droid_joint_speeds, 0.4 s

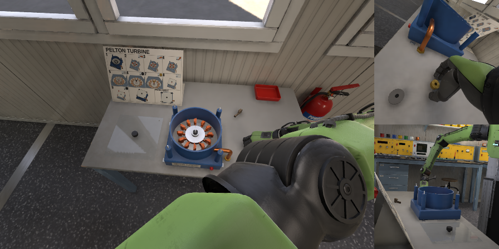R joints -62 70 80 27 46, 171 -500 17, 0 0 -100, 88 47 0, 44, tips 15 17 124, 23 76 125, 6 76 125, -10 40 66. Torso joints 744. Base. Head -37 57. Camera 106 -43 746, 43 -33 -84, -61 -80 0

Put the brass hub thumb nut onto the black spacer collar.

[0.01, -0.01, 0.00, 0.00, -0.01, 0.57, 0.000, 0.007, 0.000, 0.003, -0.005, 0.000, 0.000, -0.005, 0.000, 0.000, 0.000, 0.000, 0.000, 0.000, 0.000, 0.000, 0.00, 0.00]
